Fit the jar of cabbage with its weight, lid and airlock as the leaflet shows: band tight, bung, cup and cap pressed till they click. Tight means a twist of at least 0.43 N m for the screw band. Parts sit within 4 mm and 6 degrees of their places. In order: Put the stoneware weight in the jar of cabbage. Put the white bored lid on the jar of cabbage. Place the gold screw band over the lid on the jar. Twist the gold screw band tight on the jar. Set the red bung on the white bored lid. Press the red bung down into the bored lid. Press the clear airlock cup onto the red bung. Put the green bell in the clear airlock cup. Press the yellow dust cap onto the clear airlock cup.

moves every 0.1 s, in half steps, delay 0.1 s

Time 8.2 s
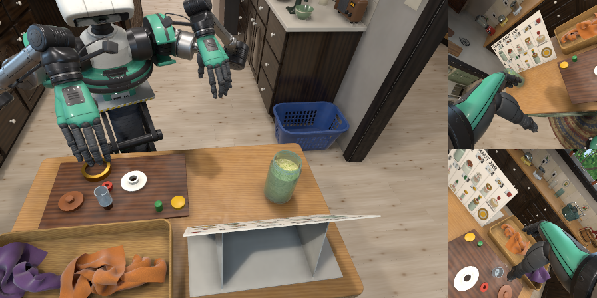C546 R430613357500600500547500412096t515488623i521606624m504606625r487607622l472604602e348610391 L490619429500600501453499588096t515512623i521394624m504394625r487393622l472396602e514629499

hold
B500502499
B501507497
B502515495
B504522492
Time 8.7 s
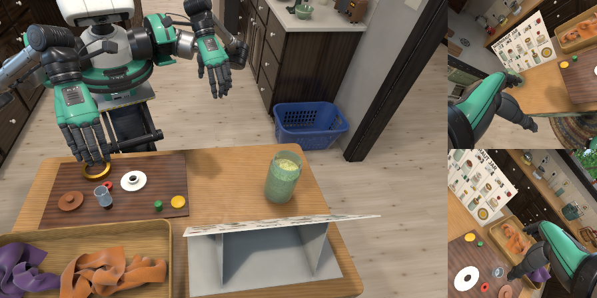C546 R431613357500600500547500412096t515488623i521606624m504606625r487607622l472604602e348610391 L491618428500600501453499588096t515512623i521394624m504394625r487393622l472396602e515629499

L508502503 B505530489
B506537487
B507543484
B508548482
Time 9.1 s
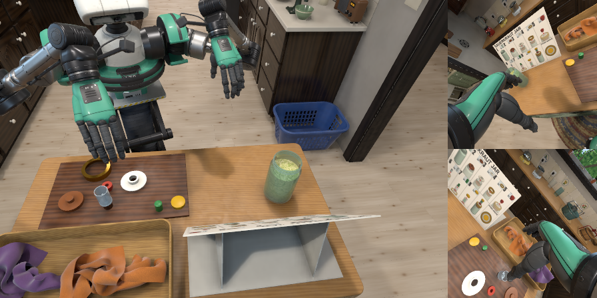C546 R439613361500600500544500410096t515488623i521606624m504606625r487607622l472604602e357610396 L502619430500600501456499590096t515512623i521394624m504394625r487393622l472396602e526629500

B509554480
B509559478
B510563477
B511566476
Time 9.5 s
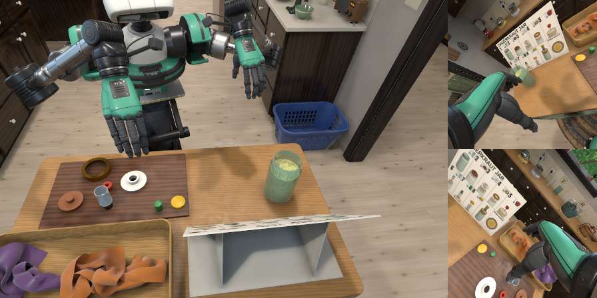C546 R453613365500600500538500408096t515488623i521606624m504606625r487607622l472604602e372610405 L520619430500600501462499592096t515512623i521394624m504394625r487393622l472396602e547629499

B512568475
B512569474
B512570474
B512570474
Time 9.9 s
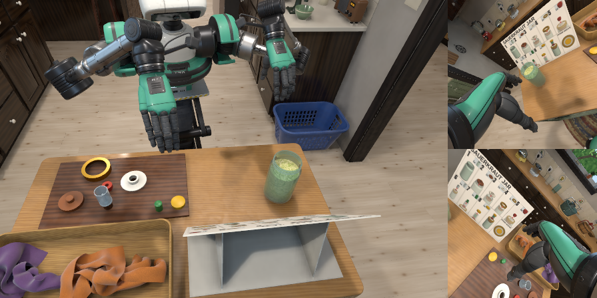C546 R471613369500600500531500405096t515488623i521606624m504606625r487607622l472604602e392610415 L542619430500600501468499595096t515512623i521394624m504394625r487393622l472396602e574629496

B511569475
B511566476
B511564477
B510560478
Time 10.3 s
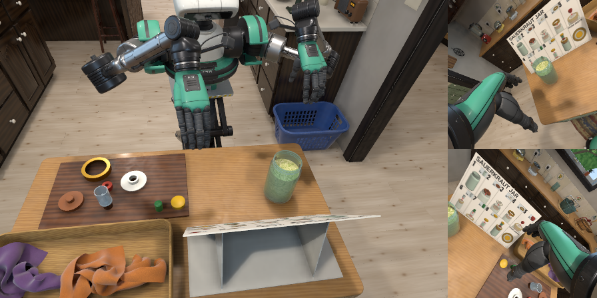C546 R489613373500600500525500403096t515488623i521606624m504606625r487607622l472604602e414610424 L564619428500600501475499597096t515512623i521394624m504394625r487393622l472396602e600629491

R497500499 B509556479
B508550481
B507545483
B506539486
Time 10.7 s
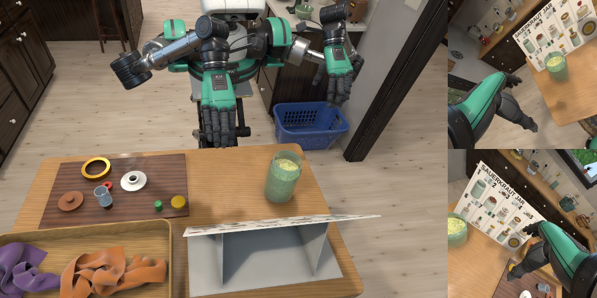C546 R503613374499600500519500402096t515488623i521606624m504606625r487607622l472604602e432610430 L582619424500600501481499598096t515512623i521394624m504394625r487393622l472396602e622629486

B505533488
B504525491
B503517494
B502510496
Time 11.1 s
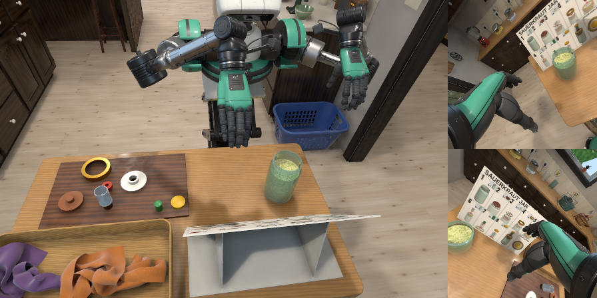C546 R512613375499600500516500401096t515488623i521606624m504606625r487607622l472604602e443610433 L592619422500600501484499599096t515512623i521394624m504394625r487393622l472396602e635629482

hold
hold
hold
hold
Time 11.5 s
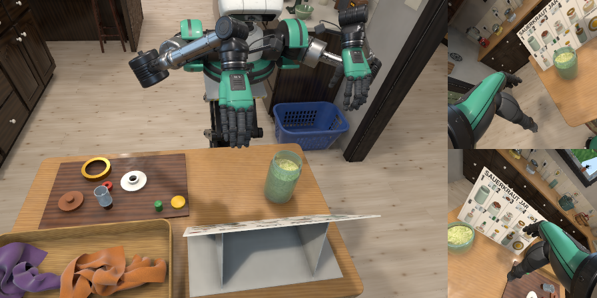C546 R512613375500600500515500401096t515488623i521606624m504606625r487607622l472604602e445610434 L592619422500600501485499599096t515512623i521394624m504394625r487393622l472396602e637629481

hold
hold
Rr500499500
Ri501500500m501500500r500482501l500495503
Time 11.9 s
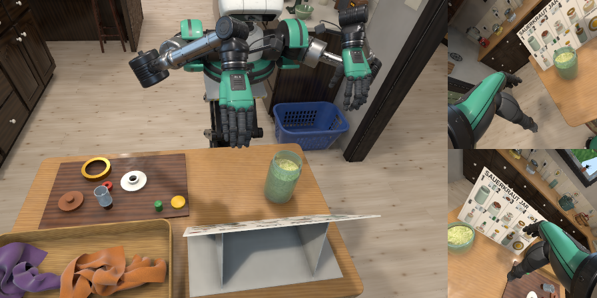C546 R512613375500600500515500401096t515488623i521606624m504606625r487607622l472604602e445610434 L592619422500600501485499599096t515512623i521394624m504394625r487393622l472396602e637629481

Ri502500500r501452490l503467506
Rm502500500r502437461l507440489
Ri502500500r502455449l507441460
Rr502480459l502468454
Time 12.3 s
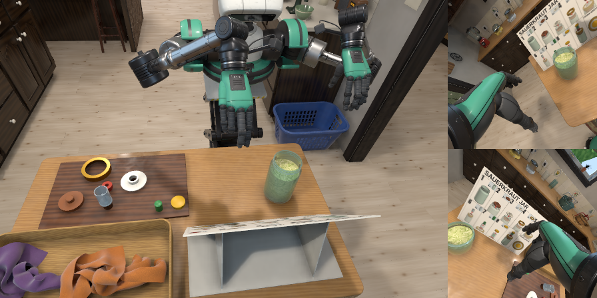C546 R512613375500600500515500401096t515488623i523605624m505606625r489548599l477557603e445610434 L592619422500600501485499599096t515512623i521394624m504394625r487393622l472396602e637629481

Rr501497482l501494468
Rr500499496l501501491
Rr500501495l501501496
Lt500503499i500496498m500499499
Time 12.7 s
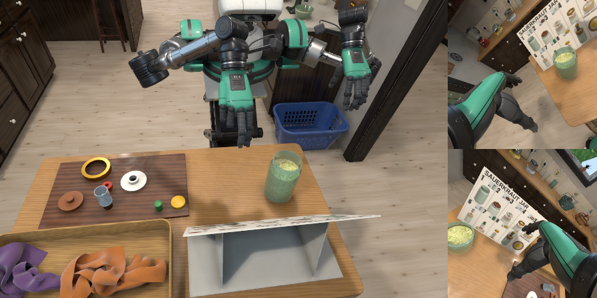C546 R512613375500600500515500401096t515488623i524605624m506606625r490539570l478539562e445610434 L592619422500600501485499599096t515512623i521394624m504394625r487393622l472396602e637629481

Rl500500498 Lt499510495i500489494m500492496r500496498l500498499
Rr500500499l500500499 Lt499517490i500483490m500488493r500492495l499493495
Lt501520486i500478484m500480486r500483489l499487490
Lt502515488m500486489r500481486l499485487
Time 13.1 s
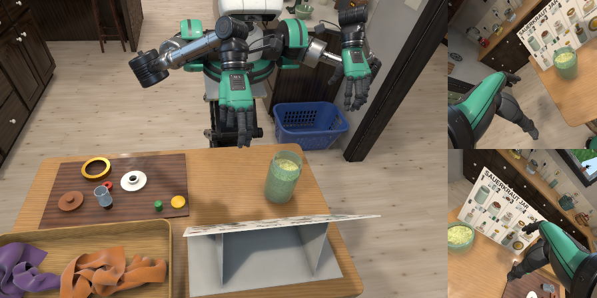C546 R512613375500600500515500401096t515488623i524605624m506606625r490541566l479539560e445610434 L592619422500600501485499599096t514522619i521388621m504387622r487390620l472394601e637629481

Lt500509492l498485486
Lt498503496i500496495m500494495r500491493
hold
R498500501t500502501i500495501m500498500 L499500498t500498501i500503502m500502502r500503502l501503504
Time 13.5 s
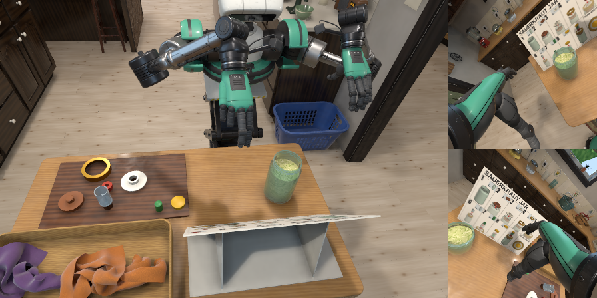C546 R512613375500600500515500401096t515488623i524605624m506606625r490540566l479539560e445610434 L592619422500600501485499599096t514536607i521371607m504371610r487370606l470377586e637629481

R482500499t500507501i500489501m500492500 L495510487499498507500t501493507i500509508m500507506r500506505l502505506e502500506
R462502497500502500500t500511501i500486501m500488500 L486522473496498515500t501491508i500505504m500504503l501502502e504510509
R434504493500504500500t500512501i500488500m500488500 L482532462491496525500t501490506i500504502m500502500r500505504l500501501
R414508491500506500500t500513500i500489500m500488500 L479538455488494533500t500501500i500503502m500503503l500502502
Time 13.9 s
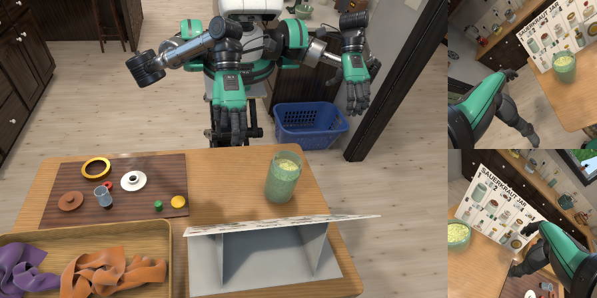C546 R507613374500600500514500401084t515496624i524593626m506597625r490540566l479539560e442610434 L590622418493600499484500599096t515529613i521377613m504376613r487375610l471381591e638630482

R399508489498508501500t500512500i500489500m500488500 L481538456488492538500t500501500i500503503m500504504r500505503
R395508488498508501500t500512500i500489500m500488500 L481536460488492538500
R396510490497508499500t500512500i500489500m500488500 L485532465488492538500t500498501i500502502m500503502
R394514491498510501500t500511500i500488500m500488500 L486532467488492538500t500497501
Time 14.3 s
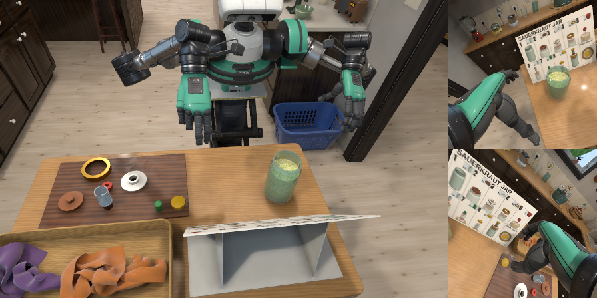C546 R486615372500600499509499400055t515511624i524579626m506582625r490540566l479539560e429614440 L585629409468594490478503598096t515528614i521380615m504379616r487380613l472384593e639638486

R394514491498510501500t500510500i500494500m500488500 L487534469488492538500t500491504i500506503m500504501
R396516490498510501500t500509500i500495500m500495500 L485536470487494536500t500499500i500501500m500501500
R396518490498512501500t500503500m500496500 L486538471487494536500t500501500
R395520488498512501500t500503500 L486538473488492538500t500503499
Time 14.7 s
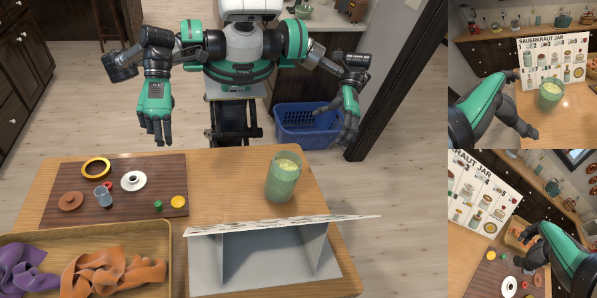C546 R464619370499600497502497400033t515523625i524570626m506571625r490540566l479539560e417617448 L581636402445581480472505596096t515523616i521383617m504382617r487380613l472384593e639647492

R395524488498512501500t500504499i500496499m500495499r500500499 L485540476488492538500m500499500
R398524489497512499500t500501500i500499500m500499500r500499500 L483540477488492538500e492542536
R398528491497512499500t500501500r500499500 L484544478488492538500
R398530491498514501500t500499500i500502500r500500501 L484546478488492538500
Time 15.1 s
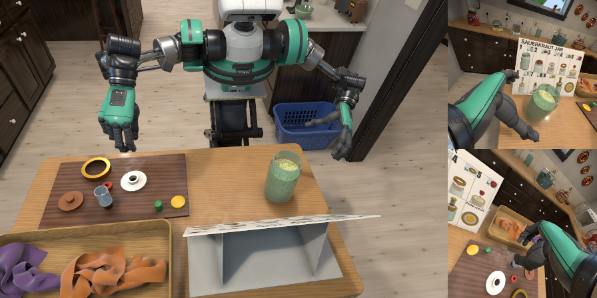C546 R442624368500600496493496400027t515525624i524567625m506568625r490540566l479539559e409620456 L577644396427561471466504594096t515525615i521382616m504381617r487380613l472384593e638656499

R400534490498514501500i500501500r500501500 L482552479488492538500
R401536488496512502500 L482556477487492536500
R402540490496512502500 L478566479489492535500
R403544491498512501500 L477570482489494535500
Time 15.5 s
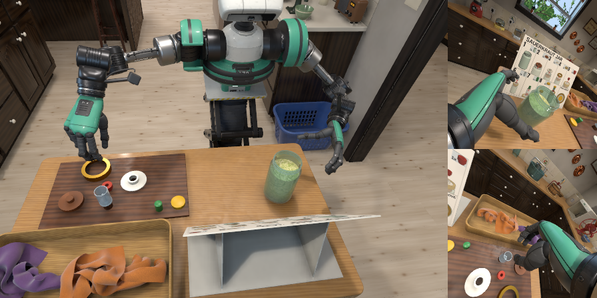C546 R421631365498600494484494401029t515525624i524569625m506569625r490540566l479539559e404622464 L573654391415537462460503592096t515525615i521381616m504381617r487380613l472384593e632667505

R403546491497512499500 L478566485492496527500
R405548491496510500500 L483554490496496515500
R411554490496510502500 L489532494
R418564491498510501500
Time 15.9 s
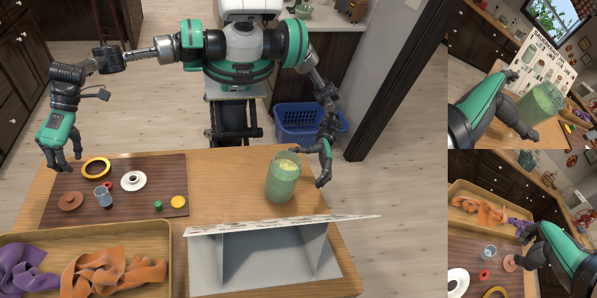C546 R401641364498600493476493403029t515525624i524569625m506569625r490540566l479539559e400624469 L568666388412521458457500590096t515525615i521381616m504381617r487380613l472384593e624677509

R430576493498510501500 L500500500500500500500
R439584495498508501500
R456590495498508501500
R472592497498506501500
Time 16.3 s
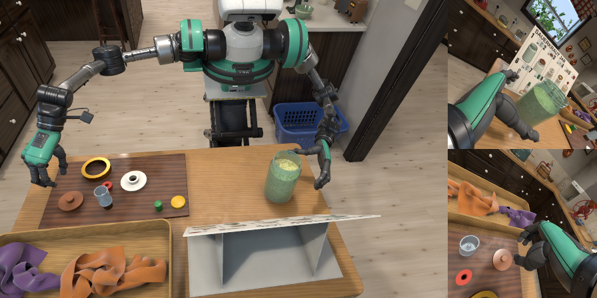C546 R387657362498600492470492405029t515525624i524569625m506569625r490540566l479539559e399626472 L568667388412521458457500590096t515525615i521381616m504381617r487380613l472384593e624678509

R485578500498504501500 L500500500
R494556501
R498530501
hold
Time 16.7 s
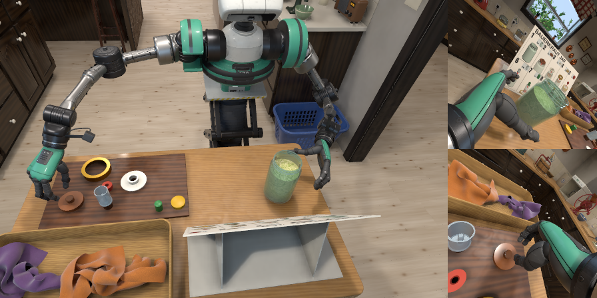C546 R384672362497600492468491406029t515525624i524569625m506569625r490540566l479539559e399628474 L568667388412521458457500590096t515525615i521381616m504381617r487380613l472384593e624678509

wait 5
R502498499
hold
hold
hold
R505508507 L488502497t500499500i500499499r500501501l500501501
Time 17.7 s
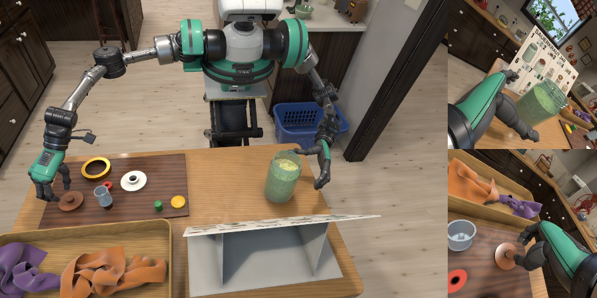C546 R384673362497600491468491406029t515525624i524569625m506569625r490541566l479539559e399629473 L568667388412521458457500590096t515525615i521381616m504381617r487380613l472384593e624678509

R510520509 L474504489t500495502i500501500m500501500
R510532509 L457508481t500499501i500500501m500501501
R506538504 L449510476t500498501i500499500m500501500
R503532503 L450512476t500494503i500502501m500501501
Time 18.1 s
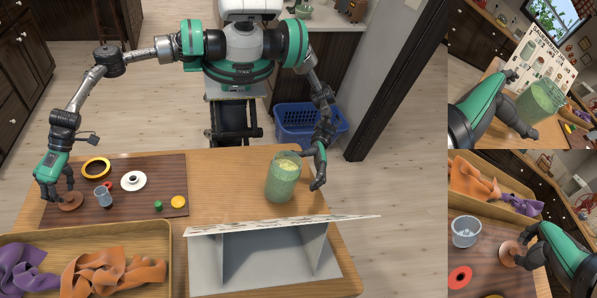C546 R385676363497600491468491406029t515525624i524569625m506569625r490540566l479539559e398629475 L563668386412521458457500590096t515522617i521382616m504381617r487381614l472385594e619681506

R501524502 L458510479t500501500i500501501m500500501
R500512500 L470506487t500503499
Rt500502500i500497500m500497500 L479504492t500503499i500500501m500502502r500502502l500503502
Rt500504500i500495500m500495500 L490502496t500497502i500505504m500506504r500504503l500505504
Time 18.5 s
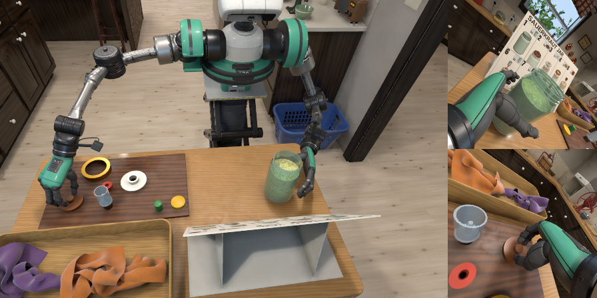C546 R386682363497600492468491406029t515525624i524569625m506569625r490540566l479539559e398630475 L554670382412521458457500590096t515522617i521382617m504381618r487381614l472385594e612685501

R501500502i500495500m500495500 L497502499i500506504r500504503
Rt500504500i500494500m500495500 Lt500496502i500508504m500506503r500505503l500505504
Rt500503500i500494500m500495500 Li500509504m500506503r500505503l500505504
Rt500504500i500499500m500495500 Lm500506503r500505503
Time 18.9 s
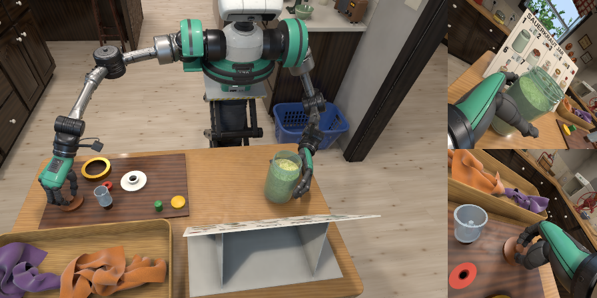C546 R386682363497600491468491406021t515528624i524564626m506563625r490540566l479539559e398630475 L553670381412521458457500590096t515520619i521388621m504387622r488386617l472390598e610686501

R500500500t500501500i499498499m500499499 Lt500499501r500505503l500505503
Rt500506498i499496498m500498498r500500499l500500499 Lt500496502i500503502m500505501r500505502l500505503
Rt501511497i499492498m500496498r500500497l501500497 Lt500496502m500505500r500505501
Rt501510497i499494498 Lt500495503i500502501m500505500r500505501l500501501
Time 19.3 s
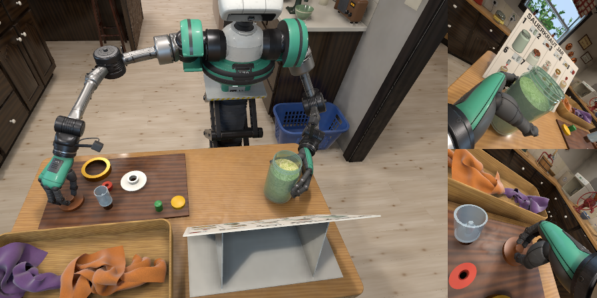C546 R386682363497600491468491406019t515529624i524562626m506562625r490541566l479539559e398630475 L553670381412521458457500590096t515517620i521394624m504394625r488392621l472396602e610686501

Rr500500497 Lt500496502i500499499m500506500r500506500
Ri499494498r500500497l501500498 Lt500496502m500506500r500506500l500501500
Rt501510497m500496498l500500498 Lt500496501i500498499m500506500r500505500l500503502
R500490500r500500497l500500498 Lt500497501i500499500m500501500r500502500l500503502
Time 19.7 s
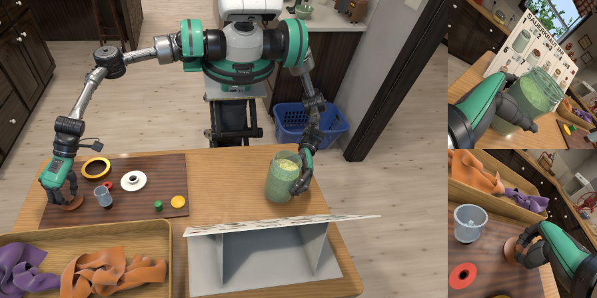C546 R386682363497600492468491406017t515529624i524562625m506561625r490540562l479539556e398630475 L553670381412521458457500590096t515513623i521395624m504400625r488399621l472398603e610686501

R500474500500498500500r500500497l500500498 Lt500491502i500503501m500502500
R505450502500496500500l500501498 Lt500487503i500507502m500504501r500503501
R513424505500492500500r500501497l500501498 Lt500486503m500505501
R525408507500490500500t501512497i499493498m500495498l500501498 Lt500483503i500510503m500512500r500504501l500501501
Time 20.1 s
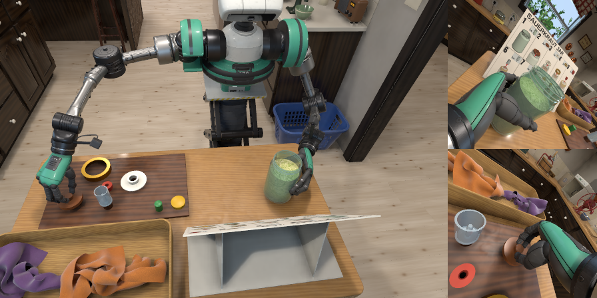C546 R386677363497600492469491405017t515530624i524562625m506561625r490540559l479540554e398629475 L553670381412521458457500590096t515510624i521396624m504399625r488400621l472402606e610686501

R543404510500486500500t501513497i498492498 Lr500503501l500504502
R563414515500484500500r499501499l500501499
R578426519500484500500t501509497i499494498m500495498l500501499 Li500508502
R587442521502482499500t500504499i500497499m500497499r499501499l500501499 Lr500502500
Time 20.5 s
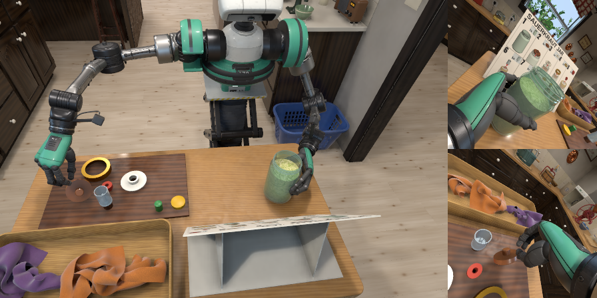C546 R395658365498600491478491403001t516540621i523555624m506556623r490541557l478541552e397626477 L553670381412521458457500590094t515509624i521398625m504401625r488401622l472405607e610686501

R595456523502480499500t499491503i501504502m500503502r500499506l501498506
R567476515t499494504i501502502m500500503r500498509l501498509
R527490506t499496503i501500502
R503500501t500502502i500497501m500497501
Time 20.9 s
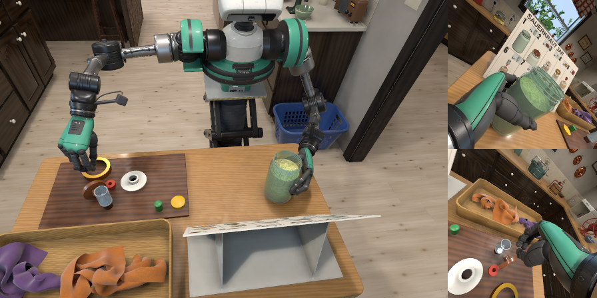C546 R412649369498600491489491401005t515537623i523556625m506557624r490540562l479539556e397624478 L553670381412521458457500590094t515509624i521398625m504401625r488401622l472406607e610686501

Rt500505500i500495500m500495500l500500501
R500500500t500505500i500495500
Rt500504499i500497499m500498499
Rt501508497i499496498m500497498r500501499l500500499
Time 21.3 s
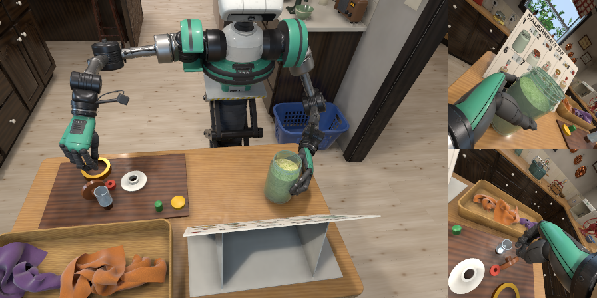C546 R412649369499600491489491401000t515540624i524552626m506552626r490540566l479539560e397624478 L553670381412521458457500590094t515509624i521398625m504401625r488401622l472406607e610686501

Rt500505498i499500499
Rt500491502i501514503m499491490
Rt499471504i499532504m498486474
Rt498456501i494546500m499490459r500500501
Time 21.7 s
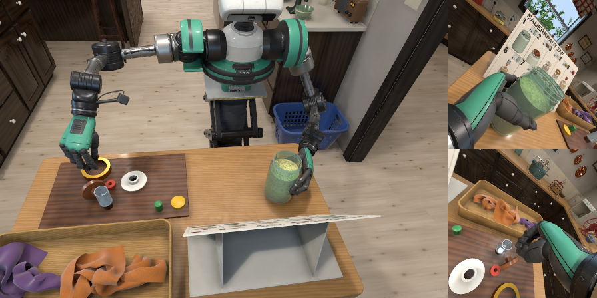C546 R412649369499600491489491401000t515541624i524554626m506550623r490541565l478539559e397625477 L553670381412521458457500590094t515509624i521398625m504401625r488401622l472406607e610686501

Rt500460499i494536498m501500461
Rt501470496i496525495m502504478l501500501
Ri495511496m501503493
Ri496506498m500502497
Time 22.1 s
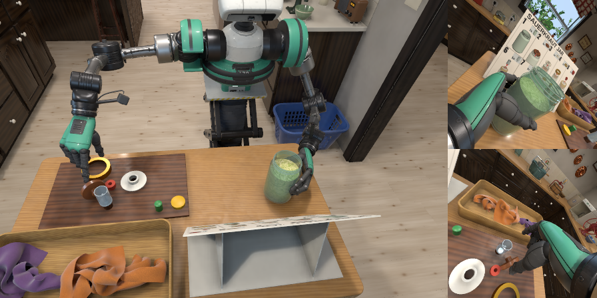C546 R412649369499600491489491401061t515495625i519600626m506541577r490541565l478539559e397625477 L553670381412521458457500590094t515509624i521398625m504401625r488401622l472406607e610686501

hold
hold
R492510501502510506500t500504501i500499500
R485520500507522510500t499508501i500493502
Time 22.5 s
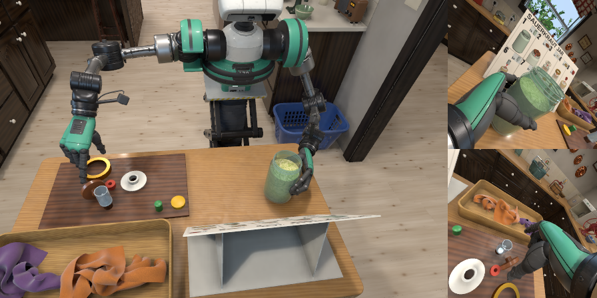C546 R412649369499600491489491401071t516488623i515605624m506543575r490541566l479539560e397625477 L553670381412521458457500590094t515509624i521398625m504401625r488401622l472406607e610686501

R482526499510528513500t499507502i500492503
R483524496513532514500t500509502i500489503m500500498r500500499l500500498
R486522497513532514500t500501500i500498500m501500500r500499500l500500499
R488520497511532515500t500506501i500495501m500500499r500500499
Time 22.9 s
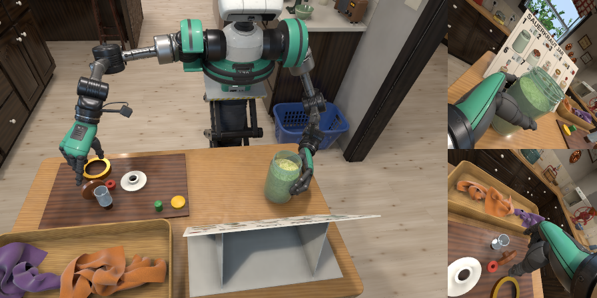C546 R409654369490599499472496404060t515496625i515597626m506543574r490541566l479539560e399626473 L553670381412521458457500590094t515509624i521398625m504401625r488401622l472406607e610686501

R486520497511532515500t500509501i500494501m500500497r500500497l500500498 Lt500485504i499506502r501503500
R487520499513532514500t500513501i500491501
R488522498513532514500i500493500m500500497r500500497l501500497
R488524497512532517500m500500497r500500497l501501498
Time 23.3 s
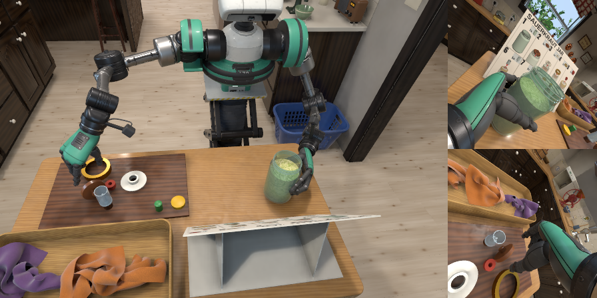C546 R405658369481598511450500413044t515506626i515586628m506543571r490540563l479539557e403629466 L553670381412521458457500590096t515512623i521396625m504401625r488401622l472406607e610686501

R488528497512532517500m500500497l501501498
R488532498511530515500t500502499i500501498m500500497r500500497l500500498
R491536499508522509500t500504498i500500497m500500506r500500505l500499504
R493538499504512505500t500498498i500505497l500499505
